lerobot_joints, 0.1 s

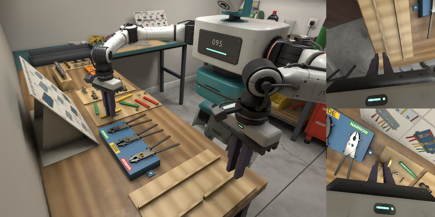R joints 88 41 -92 87 89 -87 27, 520 -223 39, 1 0 -100, 34 -94 0, 16. L joints 97 69 -89 114 96 -96 -143, 402 327 113, 0 0 -100, -13 -99 0, 15. Torso joints 357. Base. Camera 763 508 521, -50 -69 -53, -81 58 1
{"right_j1.pos": 88.5, "right_j2.pos": 40.6, "right_j3.pos": -92.0, "right_j4.pos": 87.1, "right_j5.pos": 88.8, "right_j6.pos": -86.6, "right_j7.pos": 26.9, "right_grip.pos": 13, "left_j1.pos": 97.0, "left_j2.pos": 69.2, "left_j3.pos": -88.8, "left_j4.pos": 113.9, "left_j5.pos": 95.6, "left_j6.pos": -96.3, "left_j7.pos": -142.7, "left_grip.pos": 12, "t1.pos": 357.4, "forward.pos": 0.0, "left.pos": 0.0, "turn_left.pos": 0.0}

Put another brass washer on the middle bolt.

{"right_j1.pos": 92.0, "right_j2.pos": 36.9, "right_j3.pos": -91.9, "right_j4.pos": 85.9, "right_j5.pos": 91.5, "right_j6.pos": -89.4, "right_j7.pos": 29.1, "right_grip.pos": 11, "left_j1.pos": 96.5, "left_j2.pos": 69.2, "left_j3.pos": -88.1, "left_j4.pos": 113.8, "left_j5.pos": 95.4, "left_j6.pos": -96.5, "left_j7.pos": -142.7, "left_grip.pos": 12, "t1.pos": 357.4, "forward.pos": 0.0, "left.pos": 0.1, "turn_left.pos": 0.0}
